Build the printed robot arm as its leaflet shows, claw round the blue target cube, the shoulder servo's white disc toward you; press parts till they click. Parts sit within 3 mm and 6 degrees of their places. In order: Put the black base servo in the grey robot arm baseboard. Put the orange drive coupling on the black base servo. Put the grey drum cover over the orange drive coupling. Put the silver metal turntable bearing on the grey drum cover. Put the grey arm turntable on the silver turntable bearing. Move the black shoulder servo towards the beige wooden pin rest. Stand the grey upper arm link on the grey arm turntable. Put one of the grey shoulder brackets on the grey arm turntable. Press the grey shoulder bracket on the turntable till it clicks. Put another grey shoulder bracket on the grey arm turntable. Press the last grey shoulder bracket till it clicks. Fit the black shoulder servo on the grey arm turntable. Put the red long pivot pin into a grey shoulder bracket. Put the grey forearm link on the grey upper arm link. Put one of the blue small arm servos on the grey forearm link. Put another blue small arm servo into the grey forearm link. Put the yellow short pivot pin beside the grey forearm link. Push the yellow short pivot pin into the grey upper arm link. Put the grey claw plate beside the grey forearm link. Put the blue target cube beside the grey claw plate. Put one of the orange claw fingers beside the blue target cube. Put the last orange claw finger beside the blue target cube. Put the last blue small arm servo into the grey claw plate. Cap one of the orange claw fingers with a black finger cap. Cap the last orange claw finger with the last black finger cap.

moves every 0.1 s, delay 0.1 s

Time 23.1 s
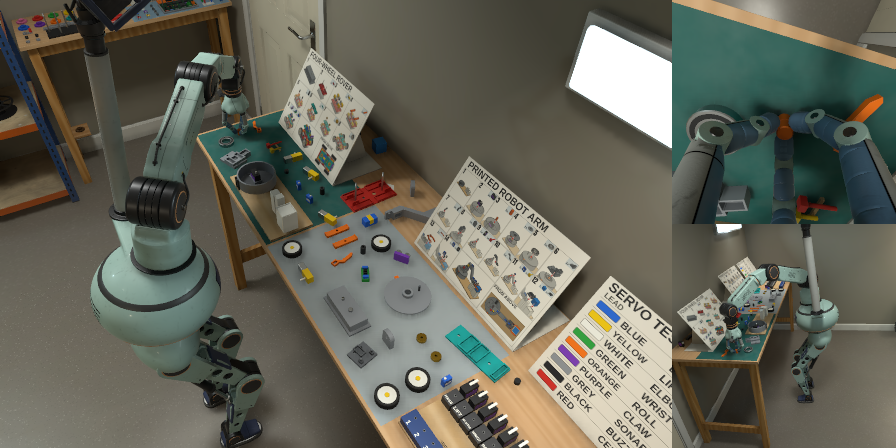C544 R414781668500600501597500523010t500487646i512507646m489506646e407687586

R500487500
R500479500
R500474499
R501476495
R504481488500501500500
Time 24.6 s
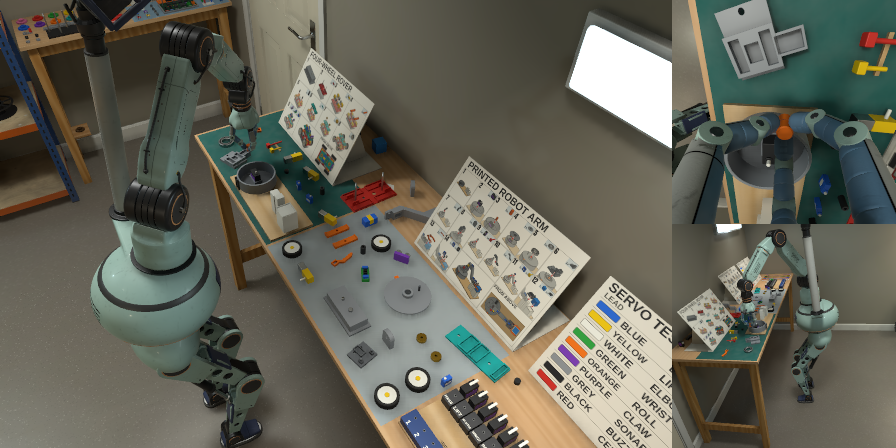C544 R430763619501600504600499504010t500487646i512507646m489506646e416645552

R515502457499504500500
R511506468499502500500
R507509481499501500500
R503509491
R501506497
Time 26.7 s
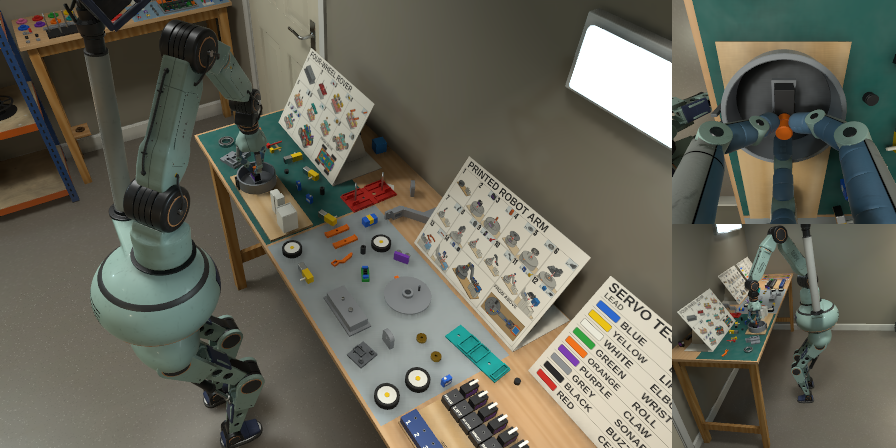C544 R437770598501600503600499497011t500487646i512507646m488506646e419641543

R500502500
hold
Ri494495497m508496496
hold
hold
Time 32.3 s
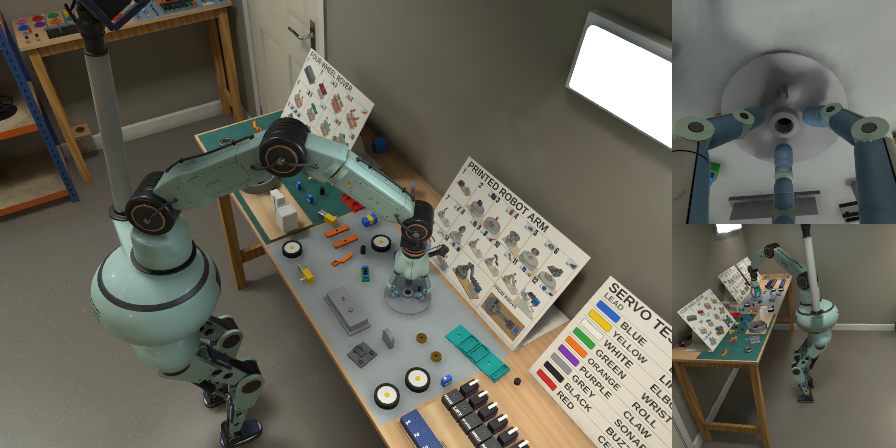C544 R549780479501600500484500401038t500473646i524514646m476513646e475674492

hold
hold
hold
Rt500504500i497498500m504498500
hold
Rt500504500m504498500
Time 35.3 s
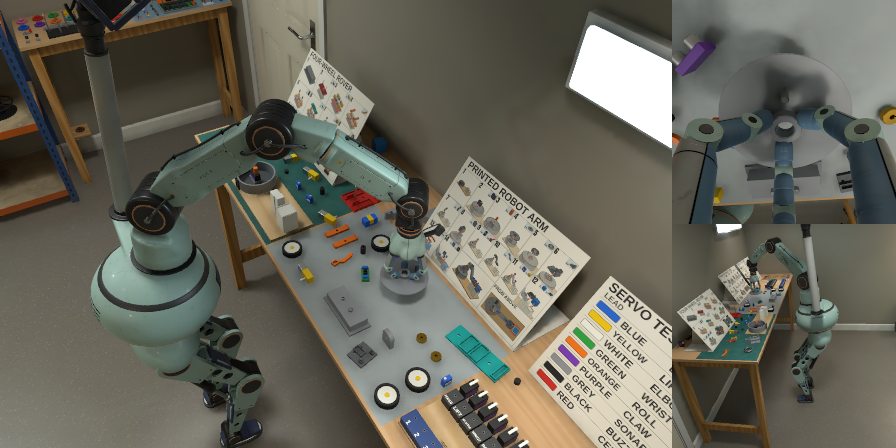C544 R544764484501600500489500401025t500480646i519511646m483510646e467662495

R458490543500482501500
R457492544500481501500
R457494544500480501500
R457494544500480501500m511495495
R456494545501480501500
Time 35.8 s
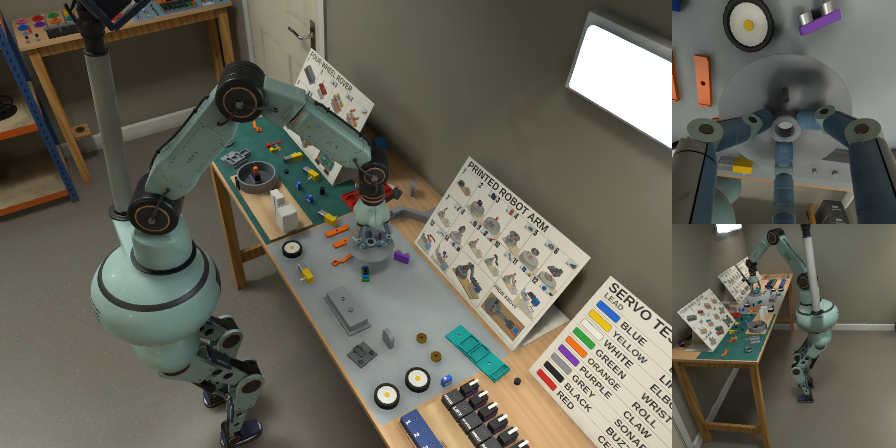C544 R522759507501600500521499402025t500480646i519511646m483510646e451646506

R456494545501480501500
R457494544500479501500
R457494544500479501500
R457495545501480501500
R456494545501480501500
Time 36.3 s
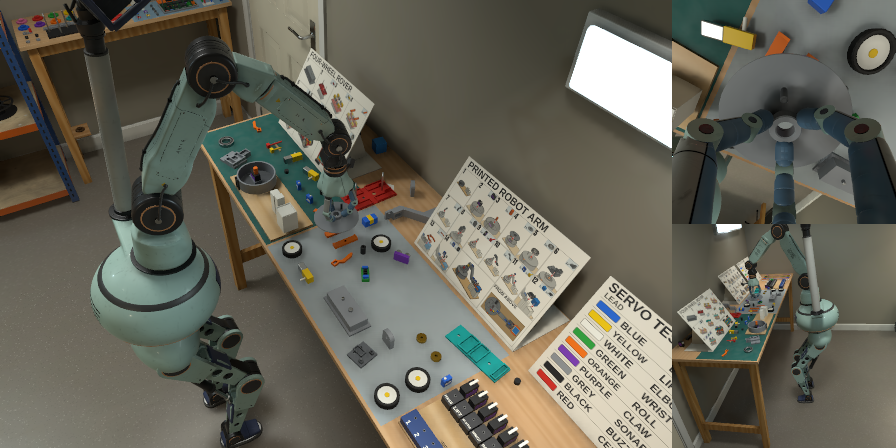C544 R499756531501600499556499417025t500480646i519511646m483510646e435637514

R457494544501480501500
R458494544501480501500
R457494545501479501500
R457494545500479501500
R457495545500480501500
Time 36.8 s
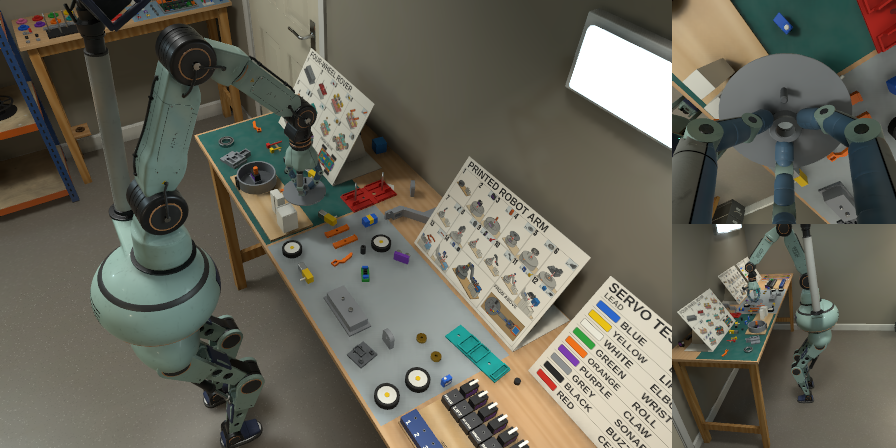C544 R476753556501600500583499444025t500480646i519511646m483510646e423632518

R457495545501480501500
R456496546501480501500
R457499545501480501500
R458503544501482501500
R462509540501486501500
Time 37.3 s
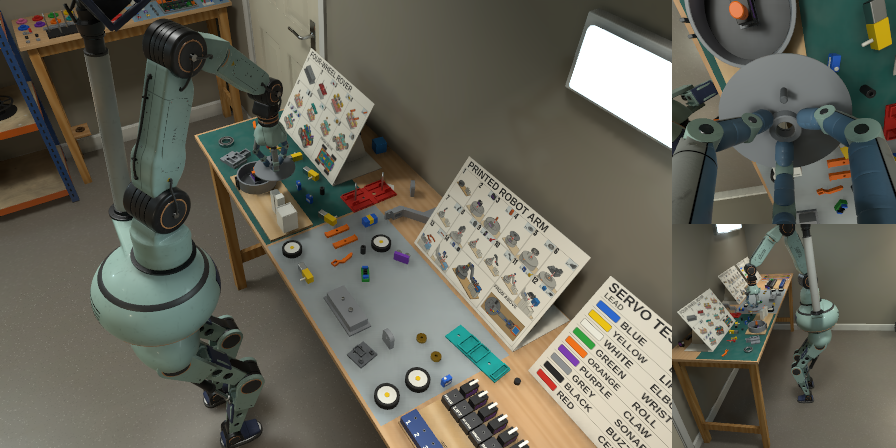C544 R453751580501600500598499478025t500480646i519511646m483510646e417632524

R466515535501489501500
R475520527501493501500
R485523517501497501500
R493520509
R498513504i488494495m510493496
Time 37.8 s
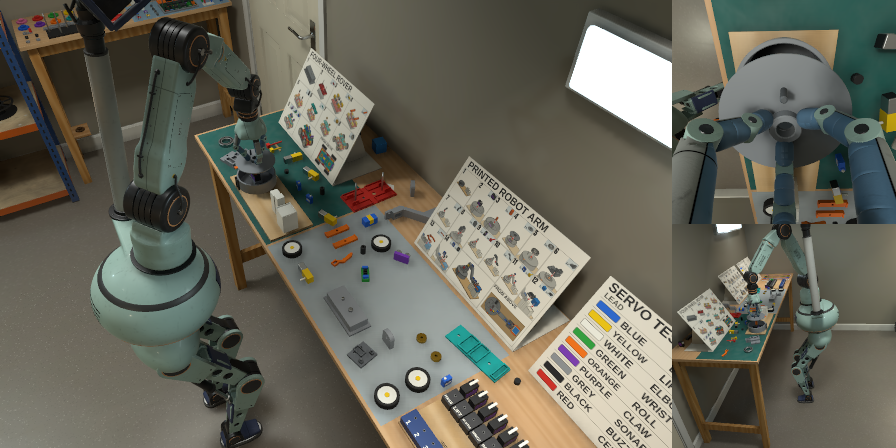C544 R438759597500600501600500496025t500480646i519511646m483510646e417637537

R500506501
R500502500500500500500
hold
Rm512494494
hold
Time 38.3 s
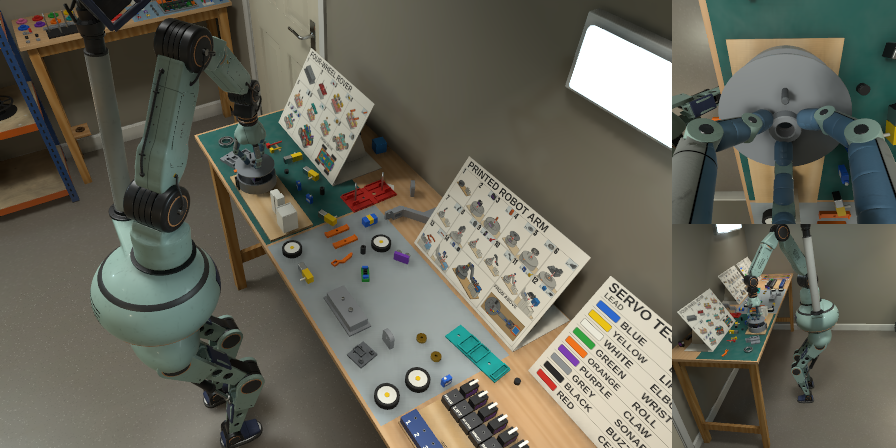C544 R437763598500600501600500496025t500480646i518511646m482510647e418638540

R500501501499499499500
R500502501497499498500
R500504501
R500504500
R500504500
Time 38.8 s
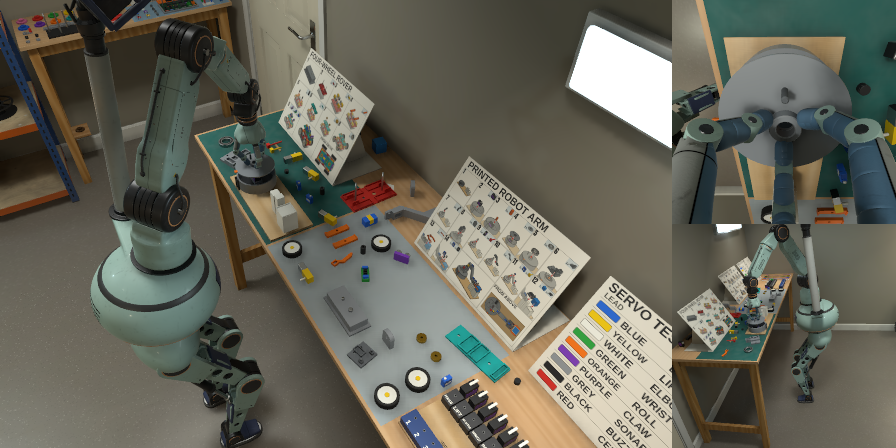C544 R437764598502600498600498497025t500480646i519511646m483510646e418639541

R500503500
R500502500
hold
hold
hold
R500503500501500500500
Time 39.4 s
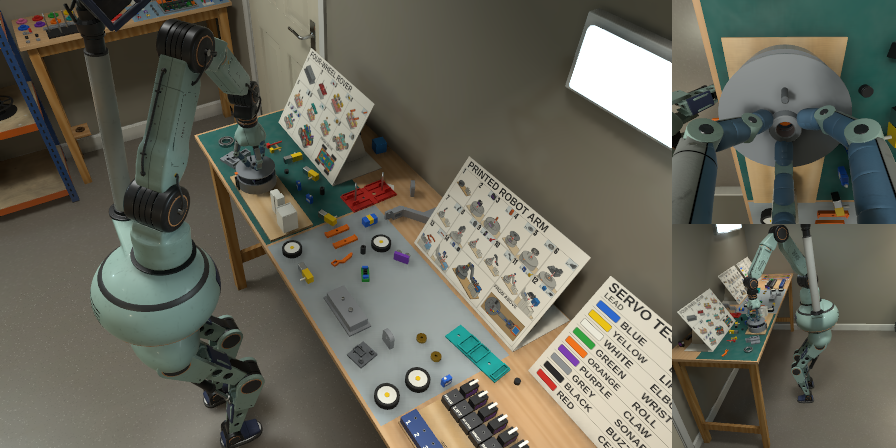C544 R437765598502600498600498497025t500480646i519511646m483510646e418640542

R500506500
R500507500
R500507500
R500506500
R500505500
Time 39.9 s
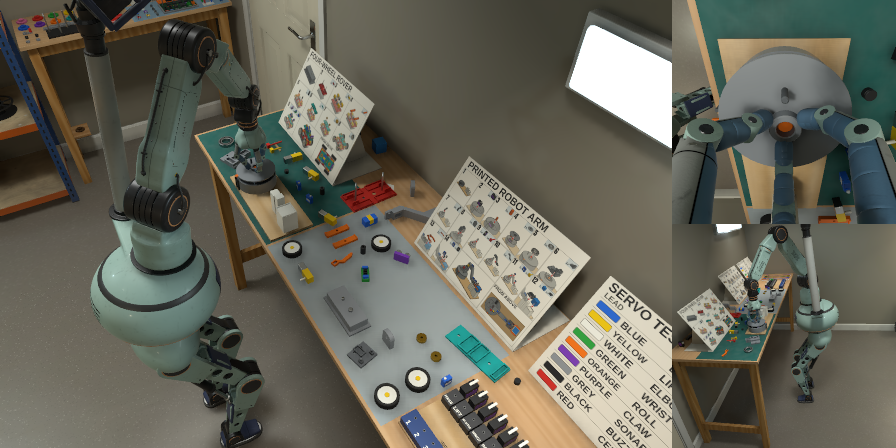C544 R437768598502600499600498497025t500480646i519511646m483510646e419641544

R500504500501501500500
R500503500
R500502500500500500500
hold
hold
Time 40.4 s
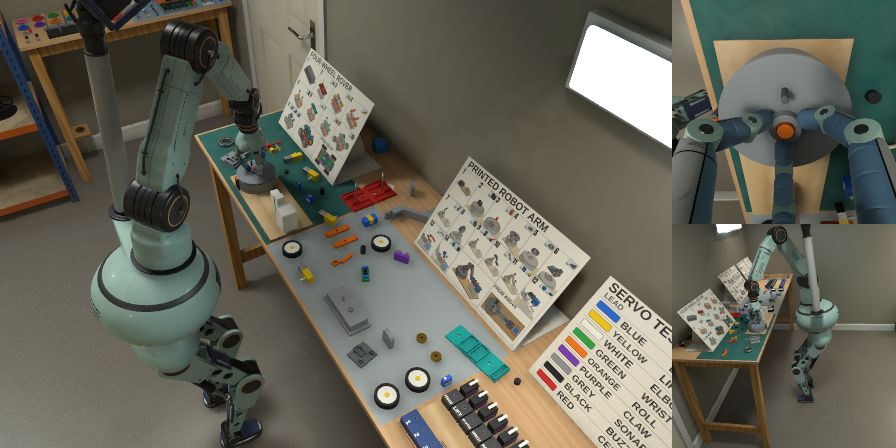C544 R437770598502600500600498496025t500480646i519511646m483510646e419641545

hold
R500501500
R500504500
R500506500
R500508500
R500509500
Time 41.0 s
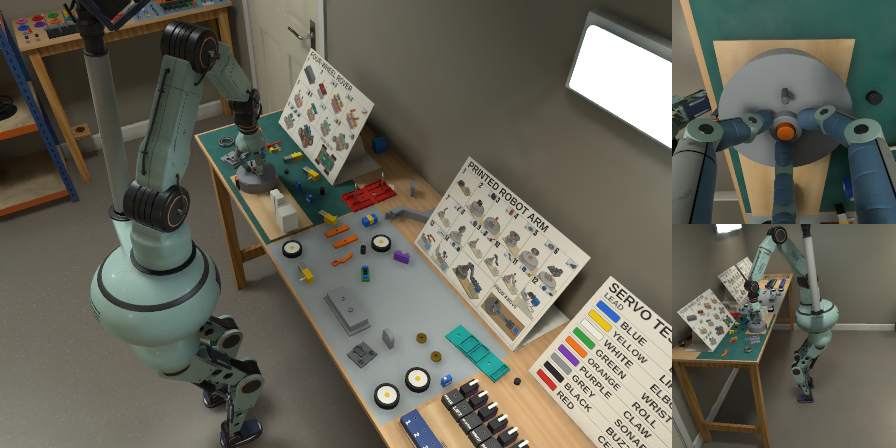C544 R437771598502600500600498496025t500481645i519511646m483510646e419642545

R500510500
R500510500
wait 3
R500501500t500504499i494496498m506496498
R500501500500500501500t500499500i499500500m501500500
Rt500498500i502501500m498501500
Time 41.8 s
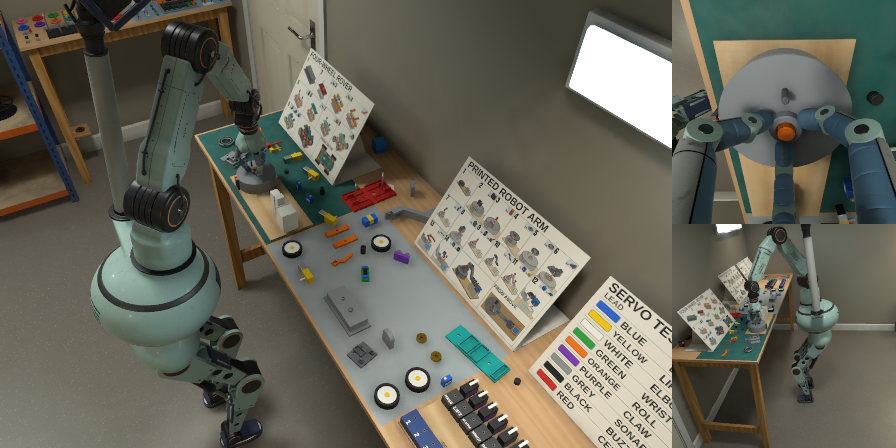C544 R437771598501600500600499496025t500480646i519511646m482510646e419642545

R500501499t500496500i504502500m497502500
Rt500489500i510506500m490506500
R500500500t500481500i517509500m483510500
R500496500t500480500i518510500m481511500
R500491500t500488500i515509500m487507500
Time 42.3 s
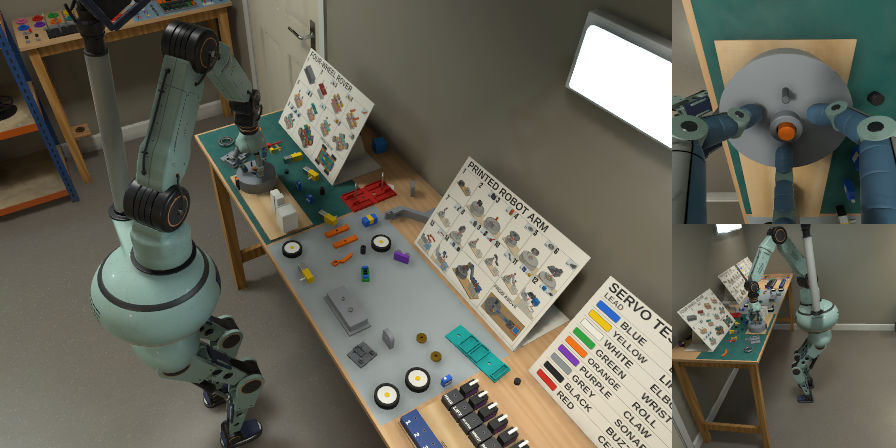C544 R437771598501600500600499496053t500465646i530518646m471517646e420642545

R500483500t500498501i503502501m497501501
R500477501t500503501i497498501m503498501
R497479505i494496501
R494486511499499500500
R487493521499497500500i498499500
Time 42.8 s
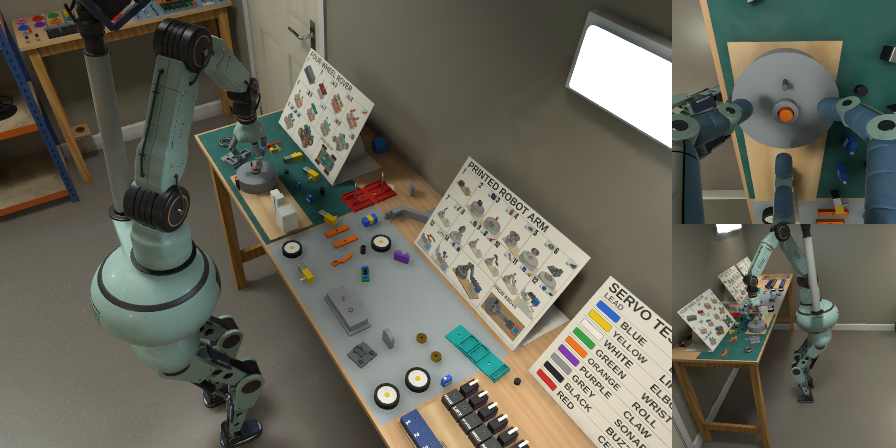C544 R436761599501600500600499496063t500461647i535520647m466520647e417638540

R481498532500496500500
R475502542500495500500
R471504549500493501500
R469505552501492501500
R468505552501493501500
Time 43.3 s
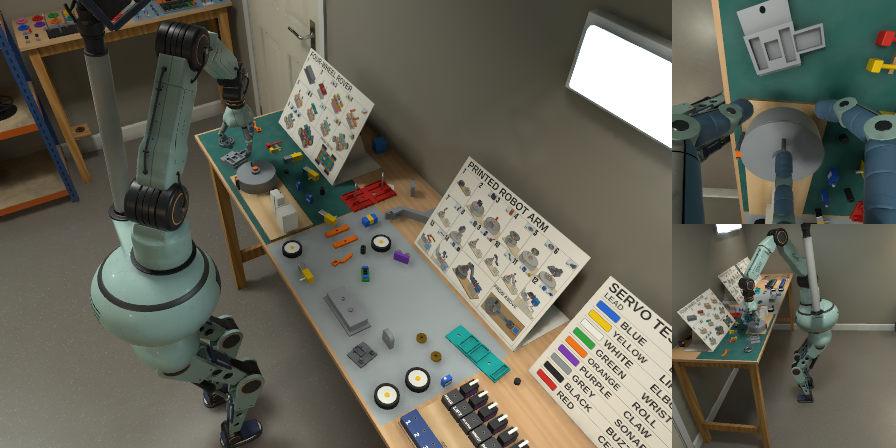C544 R424761620500600499600500506062t500461647i534520647m466519647e414644551

R468506552501493501500
R470509550501493500500
R472513546501493500500
R475516541501494501500
R482519531501495501500
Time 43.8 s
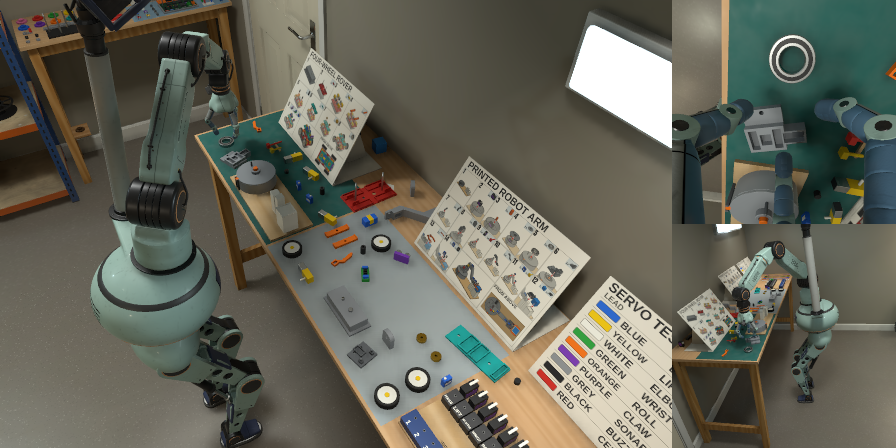C544 R408766646500600499598500519062t500461647i534520647m466519647e407659570

R489520521
R494516511
R497512504
R500506501
hold
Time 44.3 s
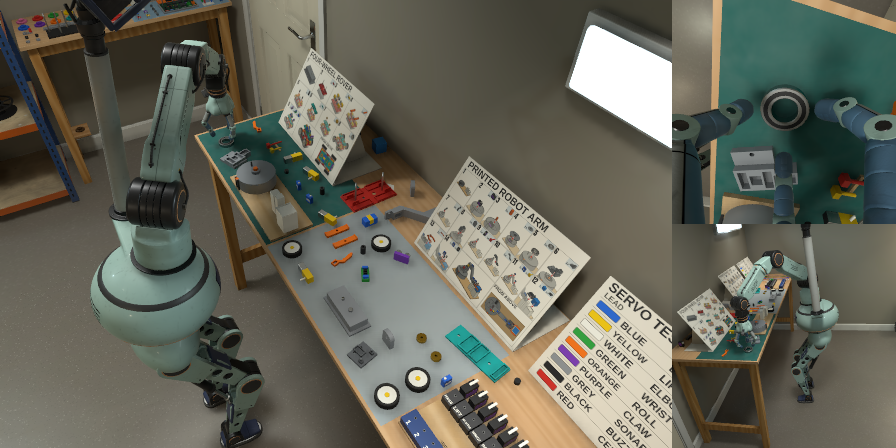C544 R404774655499600500598501522062t500461647i534520647m466519647e404670578

hold
hold
R500505499
R500511499501499500500
R500514500
R500513500
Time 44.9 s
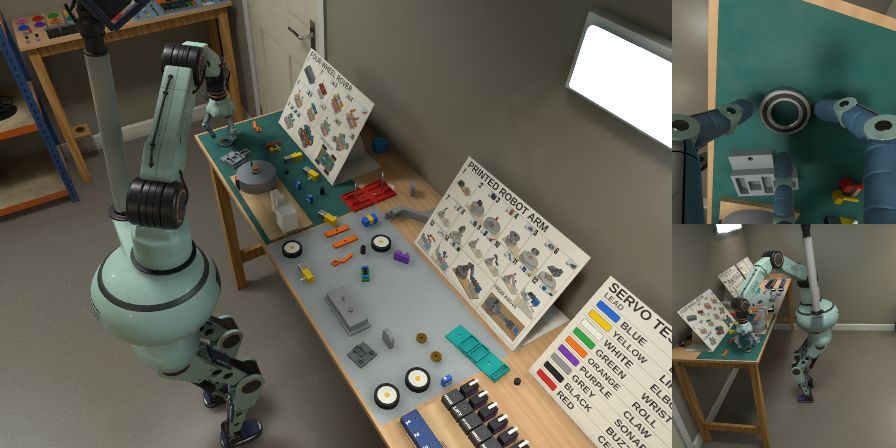C544 R404777654499600501597501523062t500461647i534520647m466519647e404671579

R500512500
R500511500
R500508500
R500505500
hold
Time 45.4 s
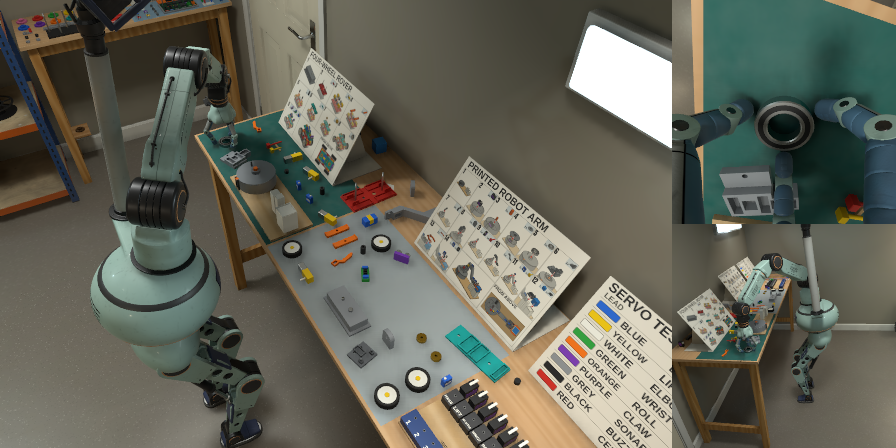C544 R404783655499600501597501523062t500461647i534520647m466519647e404674581

hold
Rt500505500i496497500m505497500
hold
Rt500505500i496497500
Rt500505500i495498500m505497500
